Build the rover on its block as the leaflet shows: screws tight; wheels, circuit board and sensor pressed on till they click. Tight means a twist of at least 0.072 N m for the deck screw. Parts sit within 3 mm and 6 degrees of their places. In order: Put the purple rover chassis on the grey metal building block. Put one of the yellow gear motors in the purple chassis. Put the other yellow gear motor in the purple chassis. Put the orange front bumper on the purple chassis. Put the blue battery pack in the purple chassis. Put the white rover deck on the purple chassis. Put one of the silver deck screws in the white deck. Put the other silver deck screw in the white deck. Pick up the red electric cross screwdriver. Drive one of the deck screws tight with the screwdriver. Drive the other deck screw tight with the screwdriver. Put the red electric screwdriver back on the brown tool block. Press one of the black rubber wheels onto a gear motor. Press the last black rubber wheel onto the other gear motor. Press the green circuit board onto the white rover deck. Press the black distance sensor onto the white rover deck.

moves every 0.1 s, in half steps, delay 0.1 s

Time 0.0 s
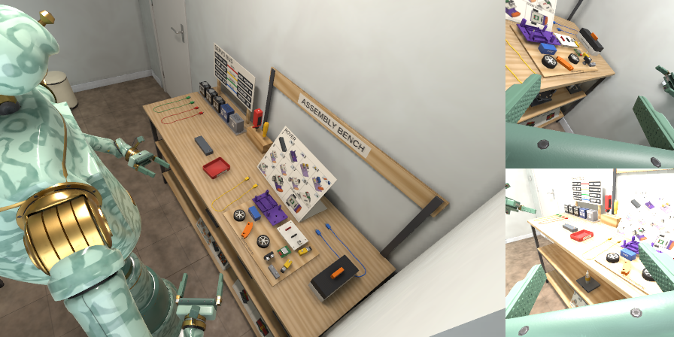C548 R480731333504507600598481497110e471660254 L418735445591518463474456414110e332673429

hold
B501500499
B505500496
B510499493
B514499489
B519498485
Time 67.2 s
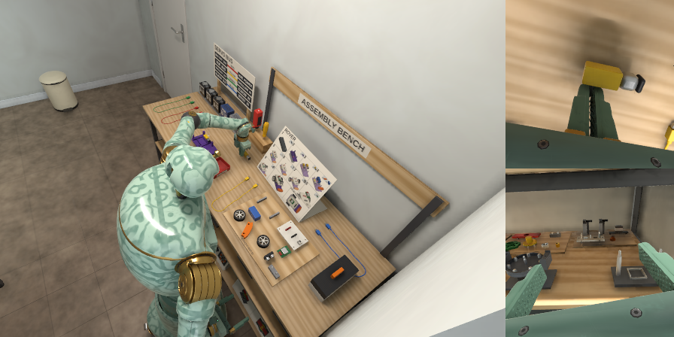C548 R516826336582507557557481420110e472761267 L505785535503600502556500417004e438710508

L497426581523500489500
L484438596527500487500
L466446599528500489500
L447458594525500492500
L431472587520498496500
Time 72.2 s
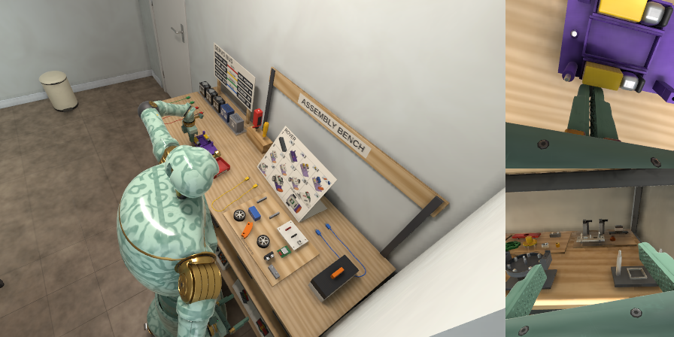C548 R516826336582507557557481420110e472761267 L429787552502600502556501417004e397695497

L500508500
L500506500
hold
L500500500
hold
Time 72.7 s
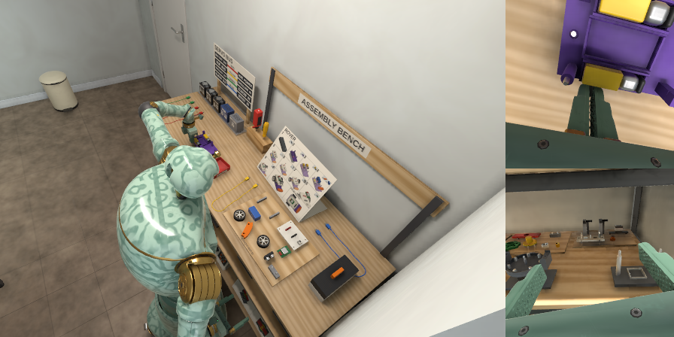C548 R516827336582507557558481420110e472761267 L429788552503600503556501417004e398695497

hold
hold
hold
hold
L502500499500500500511
hold
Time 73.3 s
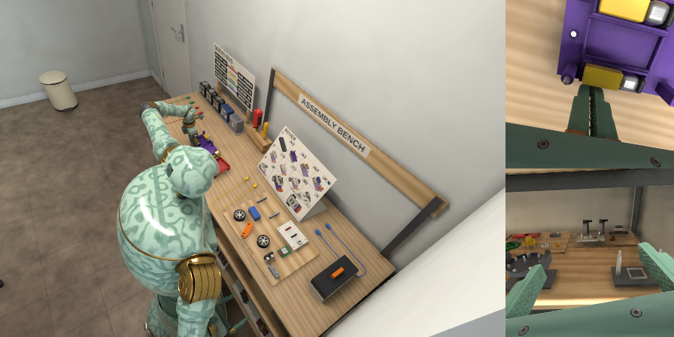C548 R516826336582507557557481420110e472761267 L429788552502600502556501417004e398695497

L500500500
hold
hold
hold
L503482501
L510460503
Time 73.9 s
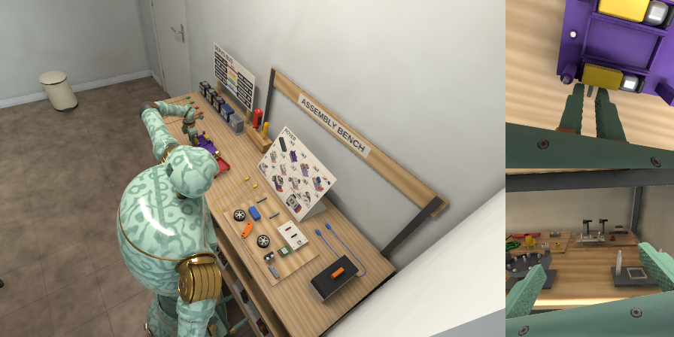C548 R516826336582507557557481420110e472761267 L430787552502600502556501417015e397694496

L523440499500496500500
L543428494501494502500
L567438480503492501500
L587458464506490500530
L594472450509488501500e503500501
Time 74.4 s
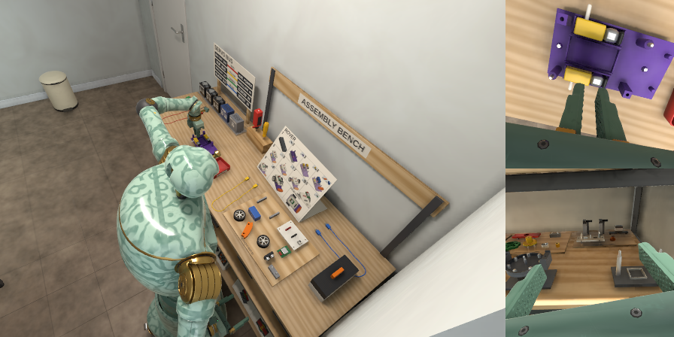C548 R516826336582507557557481420110e472761267 L444772548502600505561503421033e397690495

L592478440510488498500e503506503
L588482433511490496500
L584484428510490494500
L582488425510490492500
L579490422509490490500
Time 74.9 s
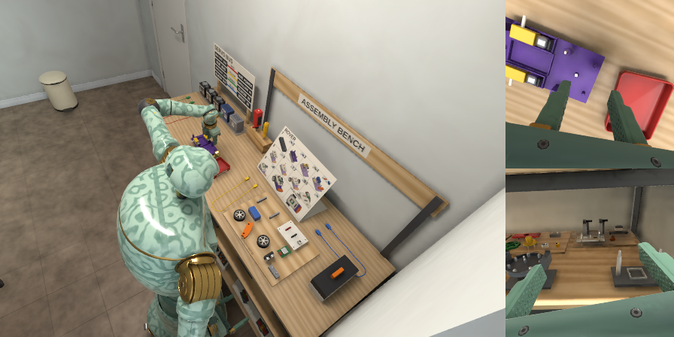C548 R516826336582507557557481420110e472761267 L467767530505599516569509428045e399691497

L575494417506490489500
L572494416505490490500
L573496411500490489500
L570498410497490488500
L569500408496490489500
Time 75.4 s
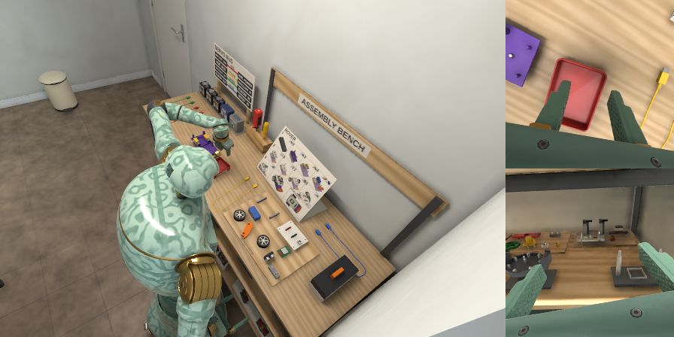C548 R516826336582507557557481420110e472761267 L486765507513597520576504435045e408696502

L567500407492490490500
L566500405489490494500
L565502403487490494500
L563502402484490498500e591544514
L560502401481492501500e599536506
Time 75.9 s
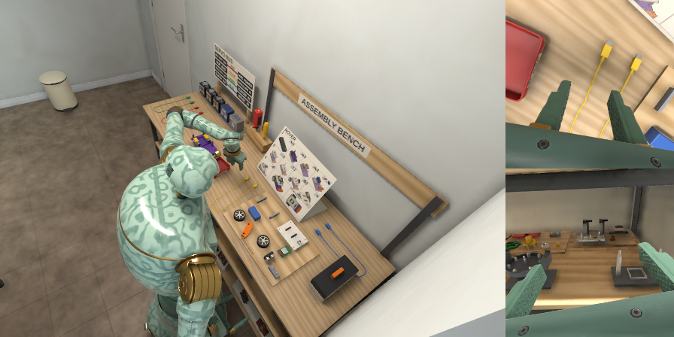C548 R516826336582507557557481420110e472761267 L503765482517598512582493443045e429708508

L557502398481492505500
L554504397480492508500
L551506396478490511500
L547506396477490513500
L539508392480492514500
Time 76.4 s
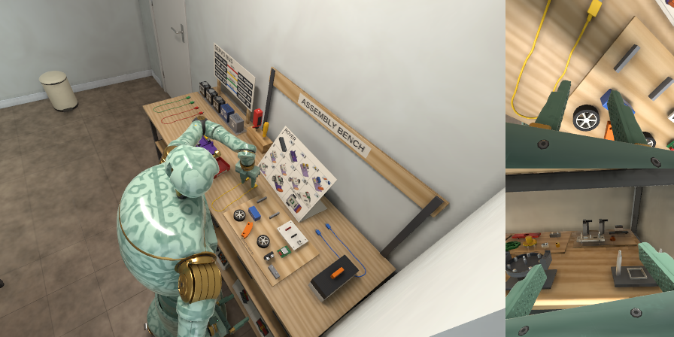C548 R516826336582507557557481420110e472761267 L517767454508600495587491452045e458718504

L531512389481492516500
L518520388483492517500
L504528391485492517500
L494540403488492513500
L493548421492492512500
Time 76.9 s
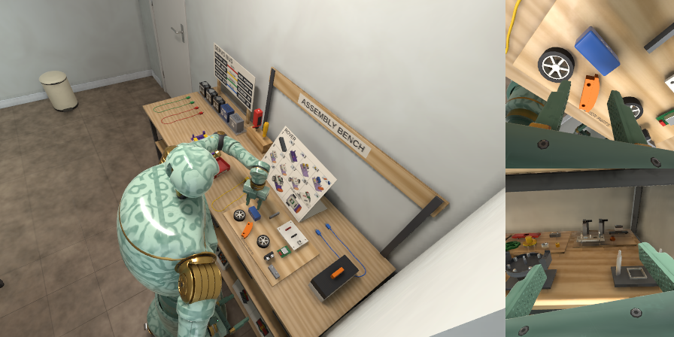C548 R516827336582507557557481420110e472761267 L521773426494598481591498460045e478730491

L493548449494494507500
L494540474
L494522491498500501500
hold
hold
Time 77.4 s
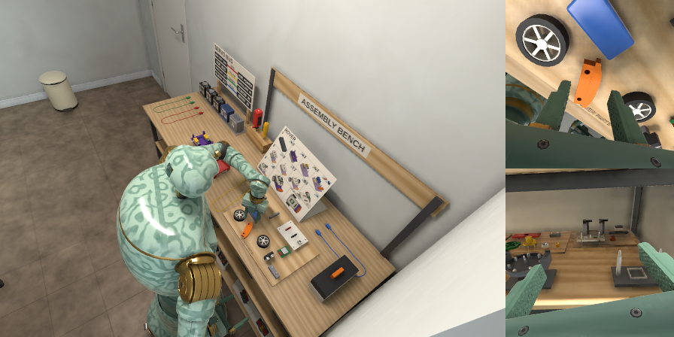C548 R516826336582507557557481420110e472761267 L520781418490597478592500462045e480736487

hold
L500520494500502500500
L497540486500504500500
L497542486
L496532491
L498524494
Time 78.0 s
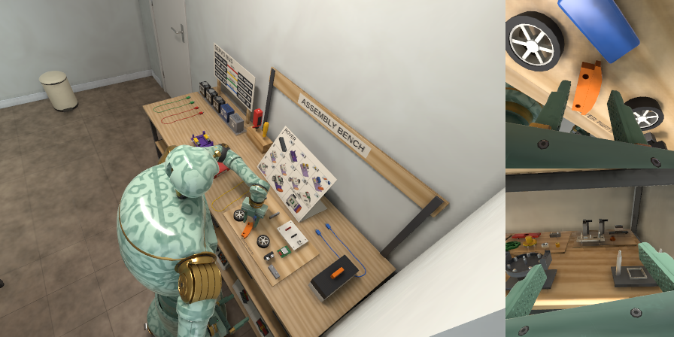C548 R516827336582507557557481420110e472761267 L520788416490597478592501460045e479740484

L499520496500502500500
L497516497
L497514497
L499512496
L499510498
